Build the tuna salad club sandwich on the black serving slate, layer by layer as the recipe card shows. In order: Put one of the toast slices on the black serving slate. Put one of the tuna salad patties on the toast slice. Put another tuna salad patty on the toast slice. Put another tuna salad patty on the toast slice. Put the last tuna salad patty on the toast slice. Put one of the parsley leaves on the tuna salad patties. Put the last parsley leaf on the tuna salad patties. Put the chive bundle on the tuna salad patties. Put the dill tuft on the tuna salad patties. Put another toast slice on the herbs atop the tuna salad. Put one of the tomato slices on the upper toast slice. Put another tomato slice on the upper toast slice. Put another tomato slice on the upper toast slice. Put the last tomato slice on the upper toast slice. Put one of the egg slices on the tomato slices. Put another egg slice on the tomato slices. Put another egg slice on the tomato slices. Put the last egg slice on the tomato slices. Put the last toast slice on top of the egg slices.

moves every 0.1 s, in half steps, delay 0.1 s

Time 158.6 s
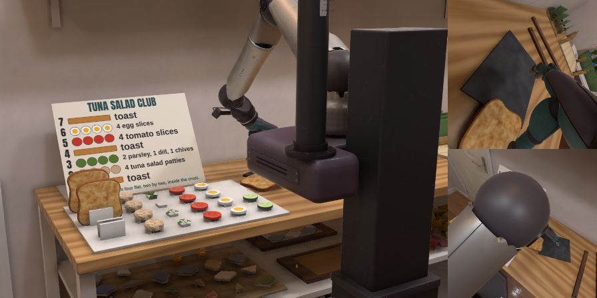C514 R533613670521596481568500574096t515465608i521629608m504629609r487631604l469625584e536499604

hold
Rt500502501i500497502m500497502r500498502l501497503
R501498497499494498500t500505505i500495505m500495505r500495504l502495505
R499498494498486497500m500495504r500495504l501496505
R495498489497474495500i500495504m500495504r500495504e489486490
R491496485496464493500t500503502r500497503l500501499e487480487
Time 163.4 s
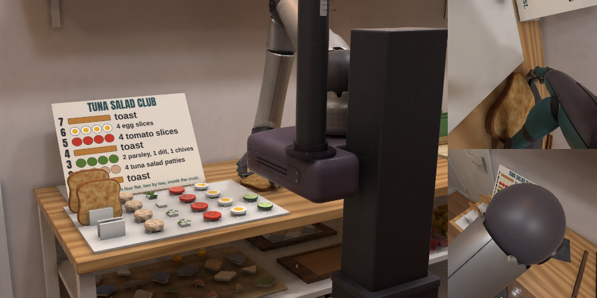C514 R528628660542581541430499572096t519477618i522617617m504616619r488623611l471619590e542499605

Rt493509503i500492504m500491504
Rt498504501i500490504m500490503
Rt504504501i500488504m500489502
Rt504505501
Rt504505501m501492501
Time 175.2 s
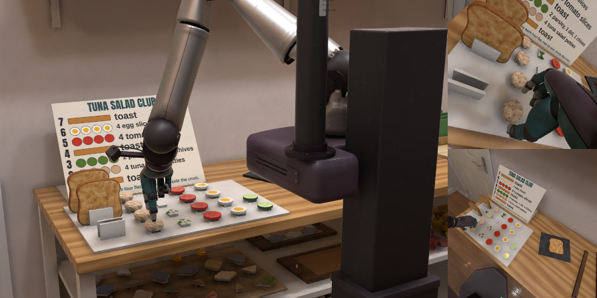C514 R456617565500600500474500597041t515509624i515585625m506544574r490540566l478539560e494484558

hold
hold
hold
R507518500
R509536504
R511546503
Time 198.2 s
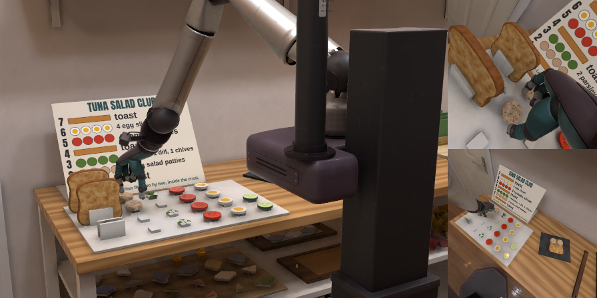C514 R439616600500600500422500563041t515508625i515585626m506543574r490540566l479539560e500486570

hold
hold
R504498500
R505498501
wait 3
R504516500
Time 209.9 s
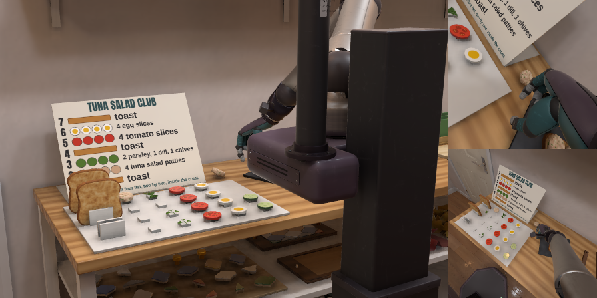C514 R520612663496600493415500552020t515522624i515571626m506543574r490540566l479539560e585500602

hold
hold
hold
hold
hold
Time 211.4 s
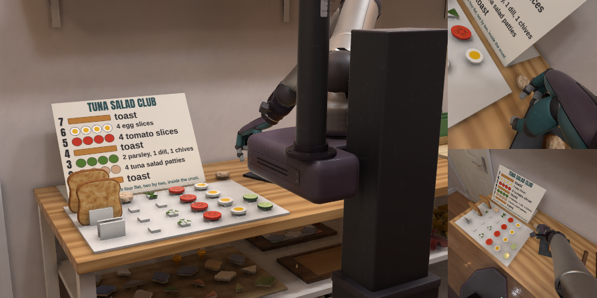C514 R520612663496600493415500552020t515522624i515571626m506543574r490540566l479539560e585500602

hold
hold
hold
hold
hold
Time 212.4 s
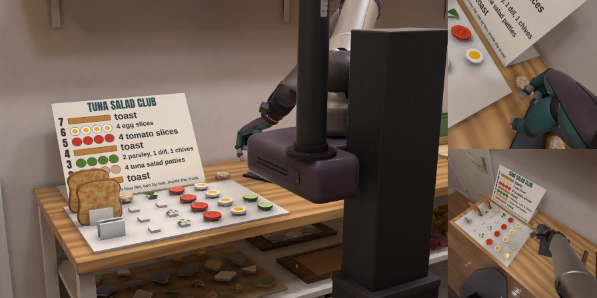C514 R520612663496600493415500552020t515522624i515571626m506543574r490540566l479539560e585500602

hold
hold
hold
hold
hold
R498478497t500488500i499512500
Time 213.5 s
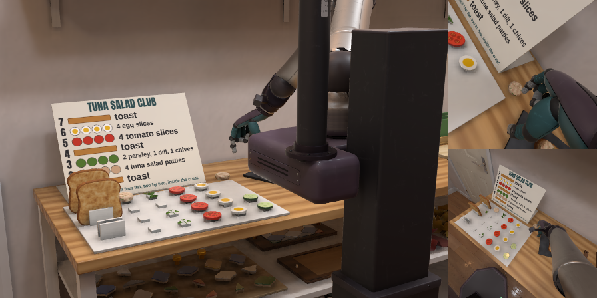C514 R515606665499600498416500554041t515508624i515585626m506543574r490540566l479539560e580495601

R416548558526514482500
R427556556526514482500
R443554544521510485500
R461548528515508491500
R479532512509504495500
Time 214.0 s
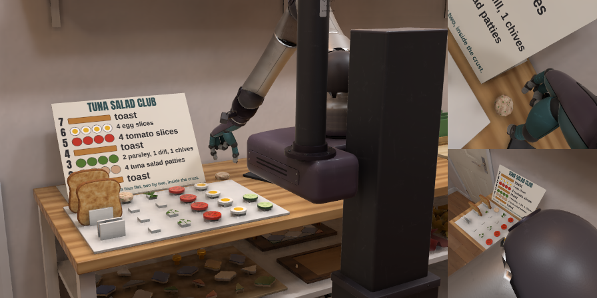C514 R499616678512598514422501562041t515508624i515585626m506543574r490540566l479539560e551499606

hold
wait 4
R502500499
hold
hold
hold
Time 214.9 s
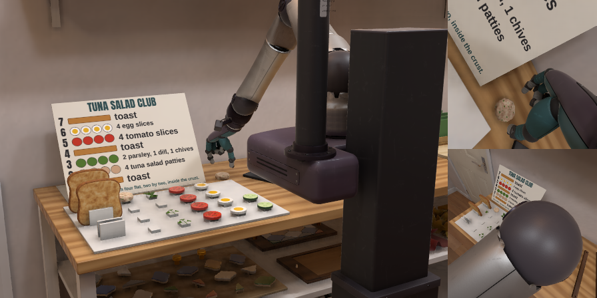C514 R498619678513598516422500563041t515508624i515585626m506543574r490540566l479539560e548501607

R502522499
R502544499
R502558499
R500556500
R499538498
hold
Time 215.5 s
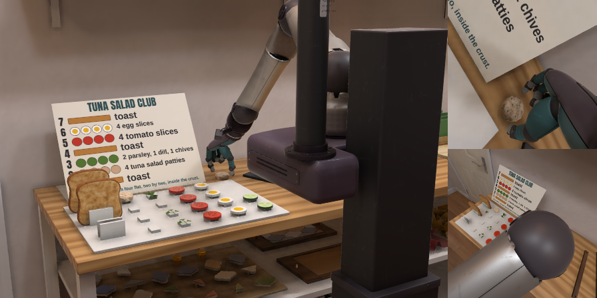C514 R498626679513598516422500563041t515508624i515585626m506543574r490540566l479539560e548507609

hold
hold
R502502496t500508500i500495499
Rt500514500i500489499
Ri500488500
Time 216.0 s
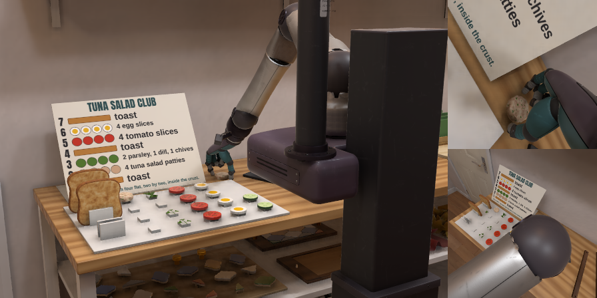C514 R498629678513598516422500563036t514512624i515583625m506543574r490540566l479539560e548509610

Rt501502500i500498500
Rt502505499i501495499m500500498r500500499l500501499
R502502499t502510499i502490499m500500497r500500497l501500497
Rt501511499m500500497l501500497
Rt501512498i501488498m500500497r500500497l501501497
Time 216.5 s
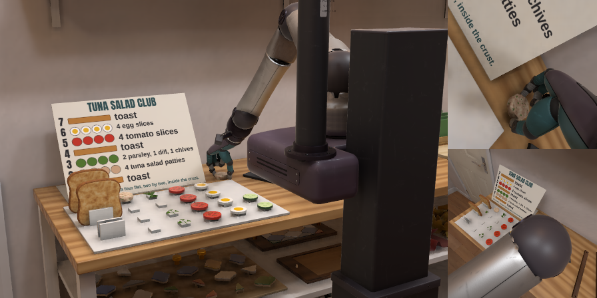C514 R498629678513598516422500563026t515518624i515576625m506543572r490540564l479539558e548509610

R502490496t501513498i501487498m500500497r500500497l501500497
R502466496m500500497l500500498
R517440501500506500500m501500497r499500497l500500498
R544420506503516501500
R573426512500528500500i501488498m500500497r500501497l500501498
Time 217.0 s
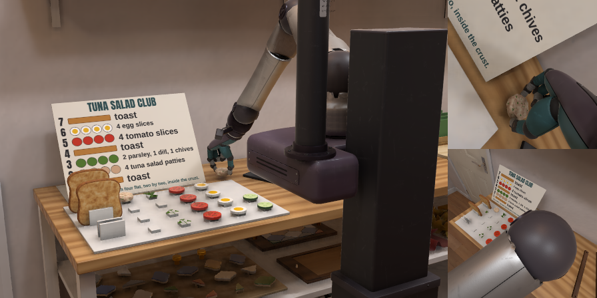C514 R500623679513598516423500564026t515519624i515575625m506544567r490540559l479540554e549506609

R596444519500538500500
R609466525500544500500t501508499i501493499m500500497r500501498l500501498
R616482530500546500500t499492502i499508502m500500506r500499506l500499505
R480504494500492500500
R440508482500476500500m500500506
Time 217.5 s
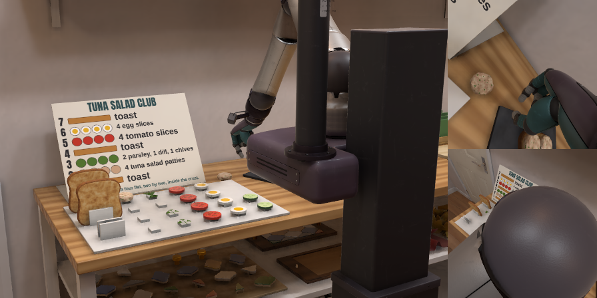C514 R520614683517598512443500582012t515527624i516567625m506543568r490540561l479540555e549495604

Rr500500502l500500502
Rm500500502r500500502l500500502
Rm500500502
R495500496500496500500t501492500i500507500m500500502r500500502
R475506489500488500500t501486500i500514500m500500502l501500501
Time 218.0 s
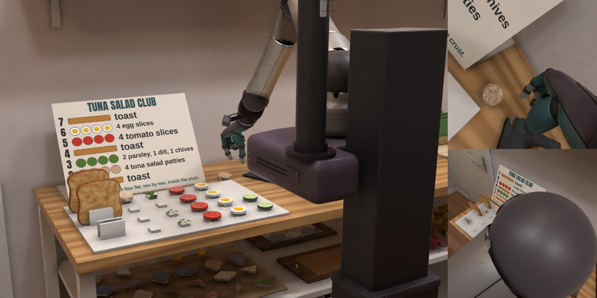C514 R510616680515598514433500574021t515522625i515572625m506543573r490540565l478539559e549496605

R456512485500478500500t500488500i500512500
R446514481500474500500
R453512484500478500500
R470506490500486500500
R486502492
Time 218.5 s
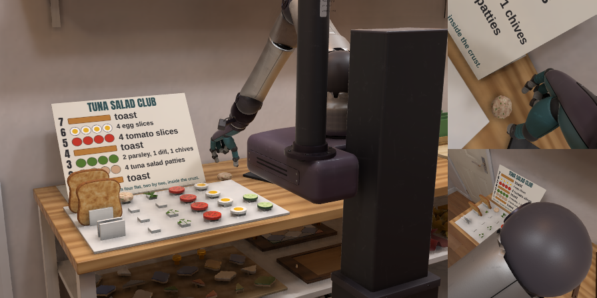C514 R501618678513598516423500564041t515508625i515585625m506543574r490540566l479539560e550499606

hold
hold
hold
R502520496
R504542495
R504558495
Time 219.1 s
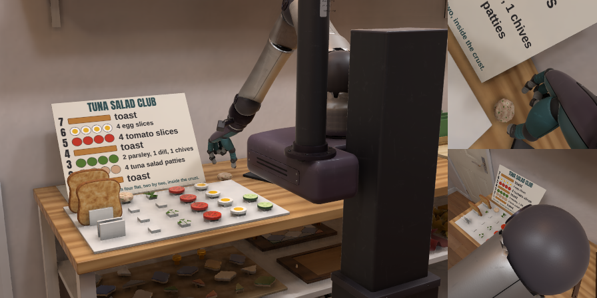C514 R500620677513598516422500563041t515508625i515585625m506543574r490540566l479539560e550500607

R502556496
R503538498
hold
hold
hold
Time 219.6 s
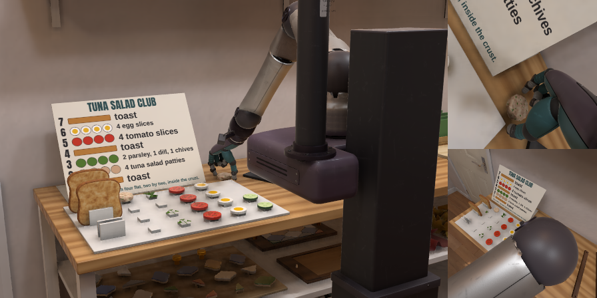C514 R501629677513598516422500563041t515508625i515585625m506543574r490540566l479539560e551508610

hold
R499498498t500512500i500488500
hold
Rt500511500i500489500
Rt500503499i500498499m500500499r500500499
R501498497t501506499i501494499m500500497r500500498l500500498
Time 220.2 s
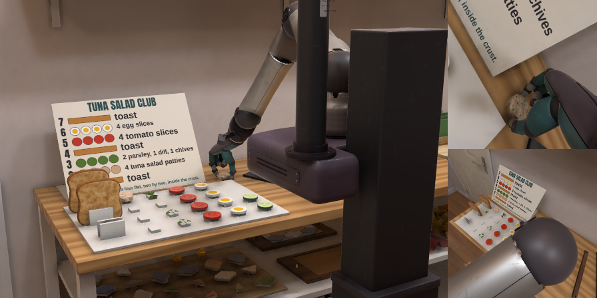C514 R500629677513598516422500563027t514517625i515576626m506543574r490540566l479539560e551508610

Rt501510498i501490498r500500497
Rm500500497r500500497l500500497
Rt501512498i501488498m500500497r500500497
Rm500500497r500500497l501500498
Rm500500497r500500497l501501498
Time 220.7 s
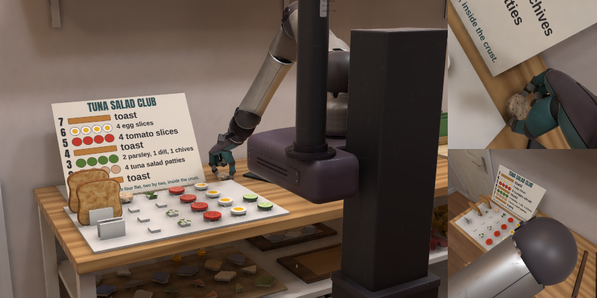C514 R500629677513598516422500563025t515519624i515575625m506543569r491540562l479539556e550508610

Rm500500497r500500497l500501498
hold
Rt500511498m500500497r499501498l500500498
hold
Rm500501498r500501498l500501498
hold
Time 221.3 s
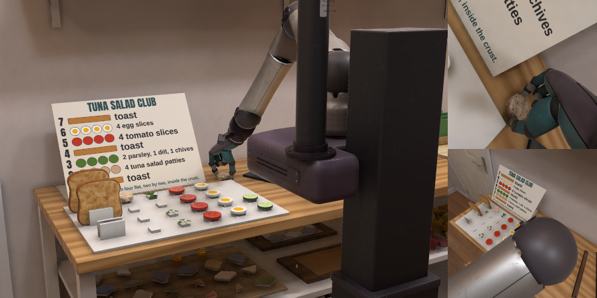C514 R500629677513598516422500563025t515519624i515575625m507543564r490540558l479540553e551508610

hold
R502494499m500501499r499502499l500501499
R502490499
R502484499
R502482499
R501484497
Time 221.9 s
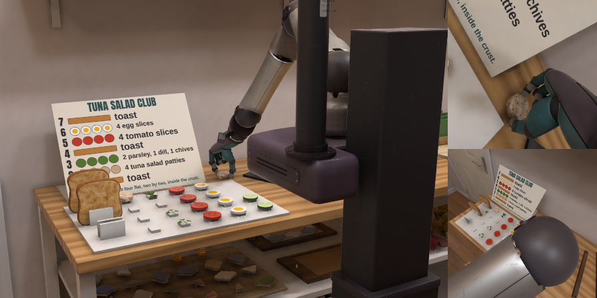C514 R500627677513598516422500563026t515519624i515575625m506545563r490542556l478542551e551506609

hold
hold
R500498500
hold
hold
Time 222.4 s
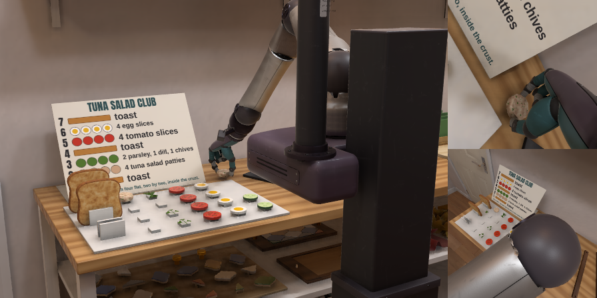C514 R500626677513598516422500563026t515519624i515575625m506545563r490542556l478542551e550506609

R502474499
R506448499501502502500
R528426504501512502500
R556424508500522500500
R584444515500534500500
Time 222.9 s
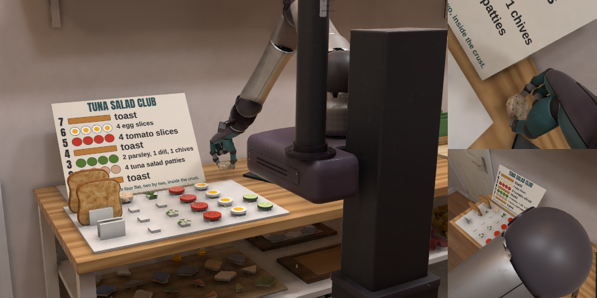C514 R504616678513598516425499567026t515519624i515575625m506545563r490542556l478542551e551498606

R603468519500540500500
R615486524500546500500
R622492527500546500500
R622492531500546500500
R621494534499546498500
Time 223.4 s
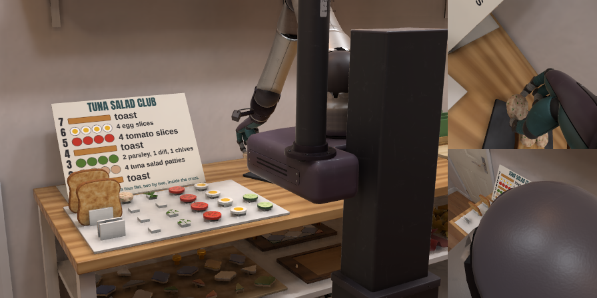C514 R526612683517598511449499586026t515519624i515575625m506545563r490542556l478542551e551492602

R620494535501546497500
R620492535501546497500
R620494532502546499500
R616498530502544499500
R595508526502536499500
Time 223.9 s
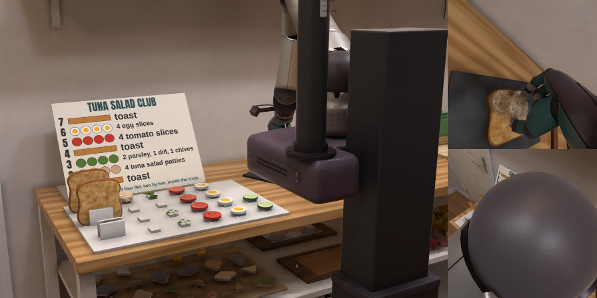C514 R549611689520598505476500597026t515519624i515575625m506545563r490542556l478542551e548492603

R568516520500524500500
R538514512500514500500
hold
hold
hold
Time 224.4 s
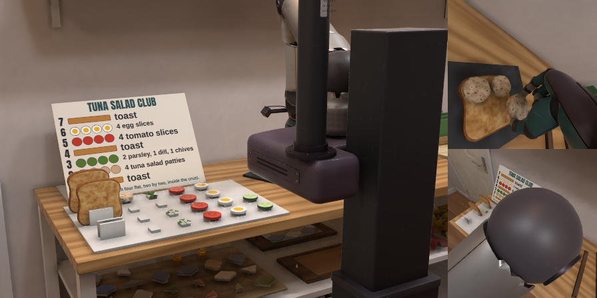C514 R560614693520598502491500600026t515519624i515575625m506545563r490542556l478542551e546497605

hold
R501518497
R500536496499500498500
R500548496
R500544496
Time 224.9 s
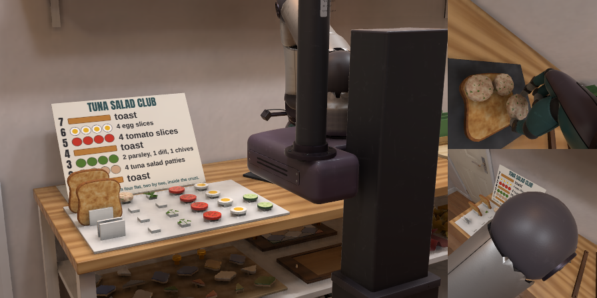C514 R560617692521598502491500600026t515519624i515575625m506545563r490542556l478542551e546499606

R502530496502500499500
hold
hold
R501500497
hold
hold
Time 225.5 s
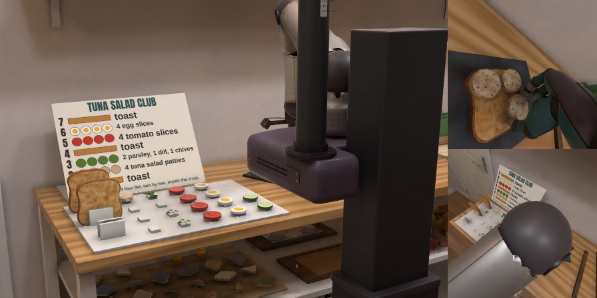C514 R560622692521598502491500600026t515519624i515575625m506545563r490542556l478542551e546503608

hold
hold
R499498498
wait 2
R501494497t500506499i501494499
R502492499498500501500t499500500i500499500
Rt500498500i500502500
Rt500496500i500504500
Rt501494500i500506500m500499503r500499502l500499501
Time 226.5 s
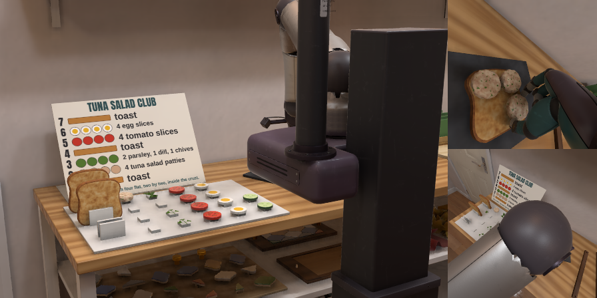C514 R560622692521598502491500600028t514517624i515576625m506545563r490542556l478542551e546503607

Rm500499507r501497503l501498505
Rm500498507r500499506l500499503
Rm500500506r500499504l501499505
R498486497t500496500i500504500m500500504l501499504
R493464497503500501500m500500503r500500502
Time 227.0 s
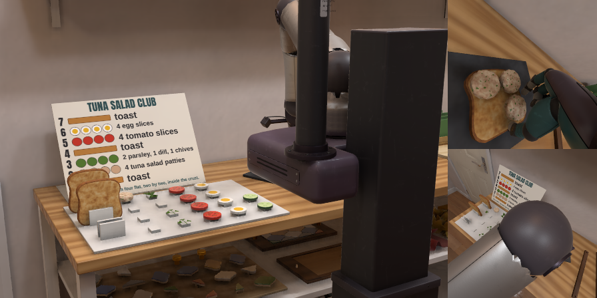C514 R560622692521598501491500600036t515511624i515582625m506543571r490540562l478540556e546503607

R475446485501496502500r500500502l500500502
R445442468501490502500t500499500m500500501r500500502
R415452449500484504500r500500502l500500501
R393470436500482504500r500500502
R384484428499480505500
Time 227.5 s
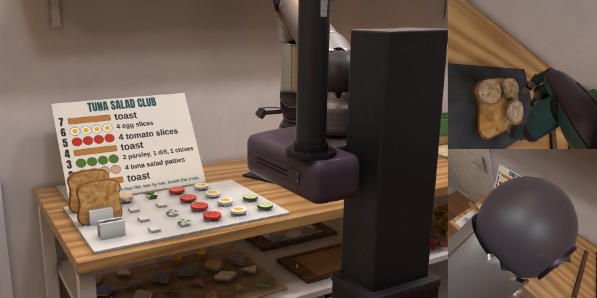C514 R553613688520598503486499599041t515508624i515585625m506543574r490540564l478540559e544494603

R378494429499480505500
R378498429499480505500
R380500425499478505500
R383498426497478507500e469480476
R383498431497478507500e470484478
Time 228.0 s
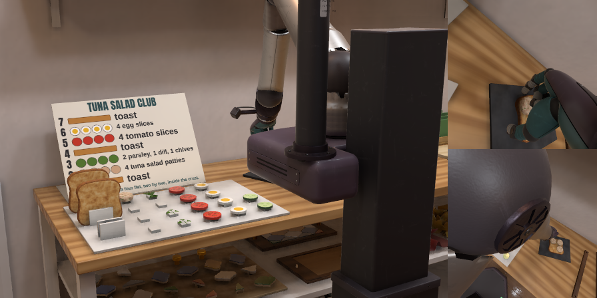C514 R526611673515599506471499596041t515508624i515585625m506543574r490540566l479540559e535486596

R383498435496480505500e464490480
R383500438498480504500e459494478
R384500437498480504500e456496478
R387500437499478505500e456498478
R387498433497478507500e455498476
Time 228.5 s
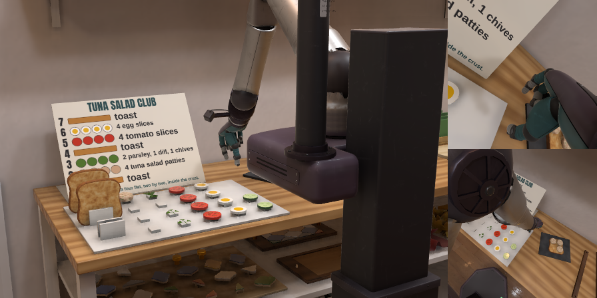C514 R501612660511599506457500590041t515508624i515585625m506543574r490540566l479540559e527484591

R385498427497478507500e453498472
R383496423497480507500e448498468
R383498423496480505500e447500467
R384498428496478505500e447504467
R387500433496478505500e448510468
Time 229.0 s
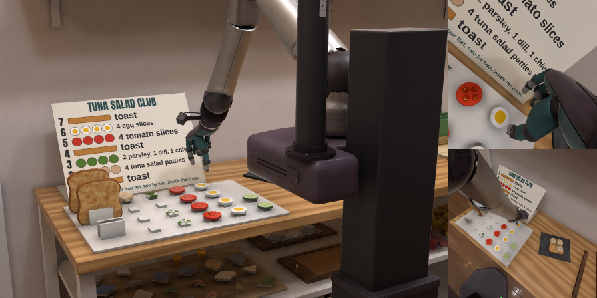C514 R477611645506600505444500583041t515508624i515585625m506543574r490540566l479540559e517484584

R388498435496478505500e448510468
R391498435496480505500
R390498434496478505500
R387502430496478505500
R386504431496480505500
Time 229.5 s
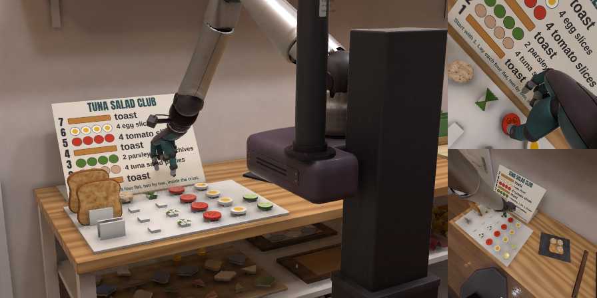C514 R453612632503600502432500573041t515508624i515585625m506543574r490540566l479540559e506486577

R390506434498480504500
R404512441498482504500
R426520456498486504500
R455522471
R479516485499496503500
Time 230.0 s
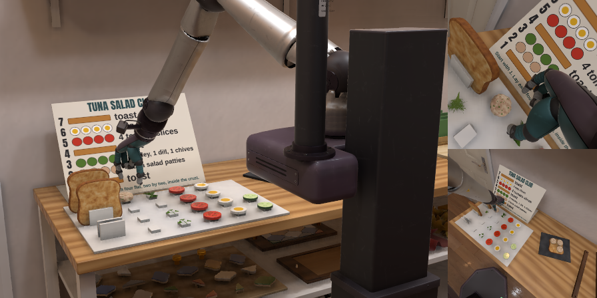C514 R432614620501600500423500564041t515508624i515585625m506543574r490540566l479540559e496492571

hold
R501500497
hold
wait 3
R505498501
hold
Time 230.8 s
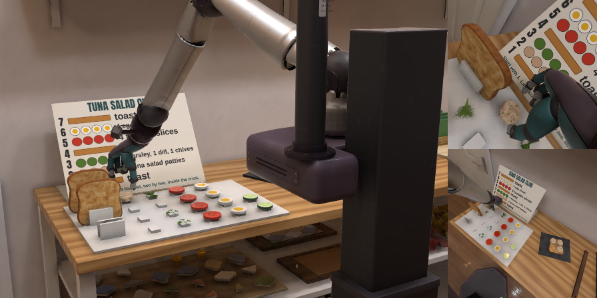C514 R430616619500600500423500563041t515508624i515585625m506543574r490540566l479540559e496493572

hold
hold
hold
R501516497
R500536496
R502550496
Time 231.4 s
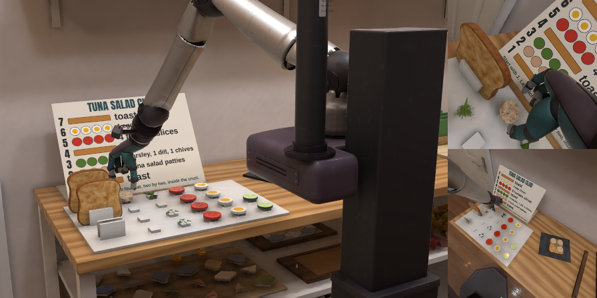C514 R430617619500600500422500563041t515508624i515585625m506543574r490540566l479540559e496494573

R503546498
R503530498
R503514498
hold
hold
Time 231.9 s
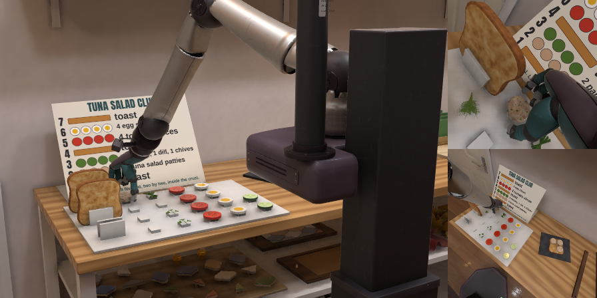C514 R430624618500600500422500563041t515508624i515585625m506543574r490540566l479540559e495499576

hold
R504500500t500512500i500487500
R505502501
Rt500511500i500489500
R503500501t500497500i500499500
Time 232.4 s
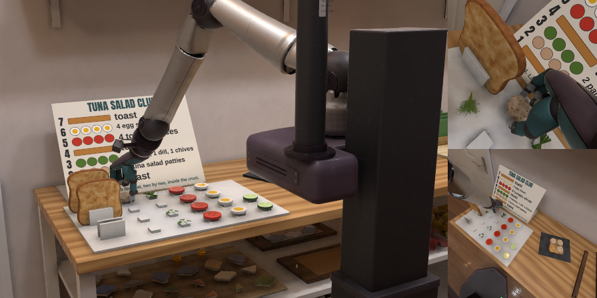C514 R431625619500600500423500563027t515517624i515575625m506543574r490540566l479540559e495499576

Rt500501499i501496499
Rt500507499i501491499m500500497r500500498l500500498
Rt501511498i501490498r500500497l501500497
Rt501511499m500500497r500500497
R506486499t501513498i501489498m500500497r500500497l501501498
R508462498t501512499m500500497r500500497l500500498
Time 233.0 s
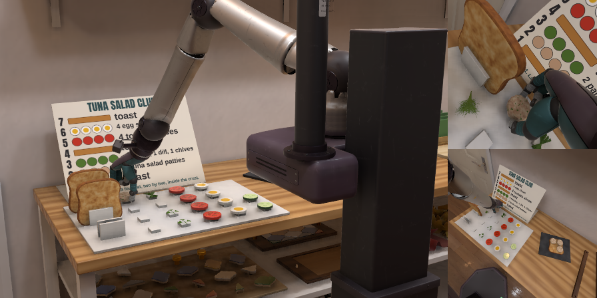C514 R431625619500600500423500563027t515516624i515573625m507543571r490540563l479540557e495499576

R527444509500504500500m500500497r500500497l500500498
R556440527500512500500m500500497r500500497l500500498
R588454549500518500500
R609472560500522500500i501488498m500500497r500501498l500501498
R618486567500522500500
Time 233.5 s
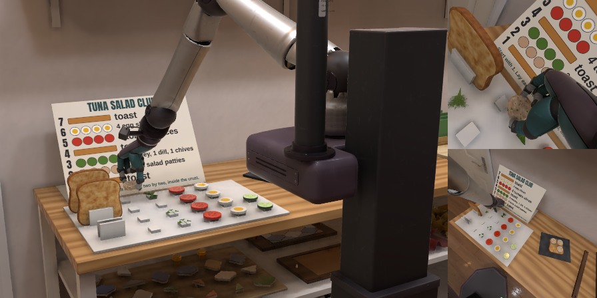C514 R438616622500600500426500567026t515517624i515573625m507543566r490540559l479540554e500491576

R618490564500522500500
R620492563500522500500m500501499r500501499l500501498
R624492562500522500500
R628494560500522500500
R630492559500524500500t500512498m500501499r499501499e587488543
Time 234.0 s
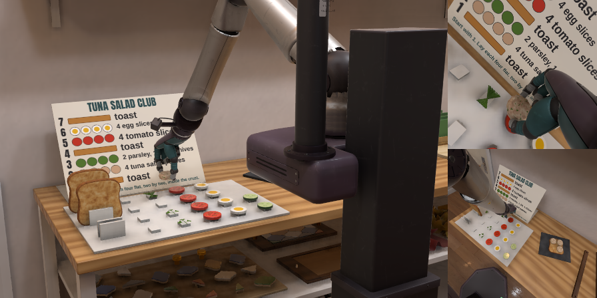C514 R462614636500600501437499578027t515517624i514573625m507544563r490541557l478542551e515486586

R628492560500524500500e584490538
R626494564500524500500
R624496565499522498500
R625492567500522500500
R624490565500522500500
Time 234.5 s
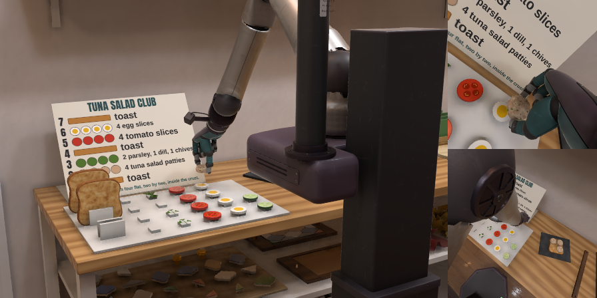C514 R487613649500600501451500587027t515517624i514573625m507545562r490542556l478542551e532484593

R624492562500522500500
R621496560500522500500
R618496559500522500500
R618496559500522500500
R620494563500522500500
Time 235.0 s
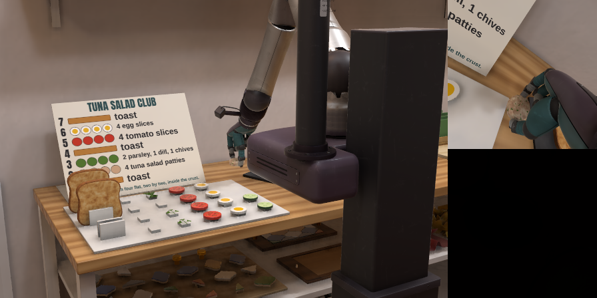C514 R515612663500600500467500594027t515517624i514573625m507545562r490542556l478542551e549485598

R622496562500522500500
R623498561500524500500
R620498558502524499500
R616498556502522499500
R600506549502518499500
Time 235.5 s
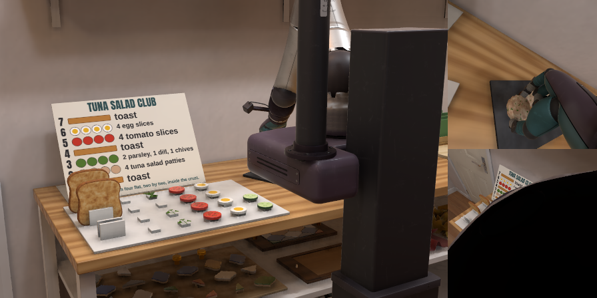C514 R539612676500600500483500598027t515517624i514573625m507545562r490542556l478542551e560488600

R578516537500514500500
R552520524500510500500
R528514511
hold
hold
